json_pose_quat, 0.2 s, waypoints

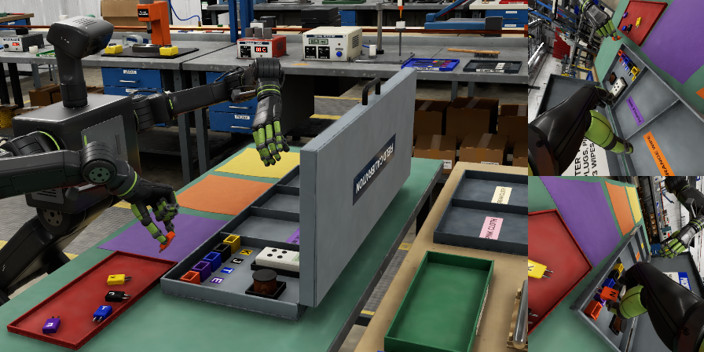R 441 -243 114, 46 2 -89, -15 99 -5, 11, tips 16 29 124, 15 65 125, 6 45 62, -10 43 56, -22 42 51. L 525 130 183, 41 1 -91, -2 100 1, 90, tips 15 6 124, 21 -99 126, 4 -100 126, -13 -100 122, -28 -100 105. Base. Camera 1185 -1250 679, -42 84 -34, 90 44 -5
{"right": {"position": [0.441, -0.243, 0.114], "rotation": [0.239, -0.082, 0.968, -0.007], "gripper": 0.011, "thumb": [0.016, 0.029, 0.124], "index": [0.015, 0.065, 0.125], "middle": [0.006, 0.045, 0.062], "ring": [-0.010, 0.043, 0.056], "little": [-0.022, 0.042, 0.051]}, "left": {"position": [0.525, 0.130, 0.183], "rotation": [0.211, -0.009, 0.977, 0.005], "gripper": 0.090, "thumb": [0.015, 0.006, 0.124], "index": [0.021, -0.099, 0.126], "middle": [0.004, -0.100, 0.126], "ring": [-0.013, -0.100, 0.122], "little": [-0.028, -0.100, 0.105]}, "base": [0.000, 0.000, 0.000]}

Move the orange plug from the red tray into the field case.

{"right": {"position": [0.454, -0.247, 0.115], "rotation": [0.307, -0.063, 0.950, -0.001], "gripper": 0.000, "thumb": [0.017, 0.037, 0.122], "index": [0.016, 0.057, 0.123], "middle": [0.006, 0.045, 0.063], "ring": [-0.010, 0.044, 0.055], "little": [-0.021, 0.041, 0.051]}, "left": {"thumb": [0.015, 0.005, 0.124], "index": [0.021, -0.098, 0.126], "ring": [-0.013, -0.099, 0.122]}}
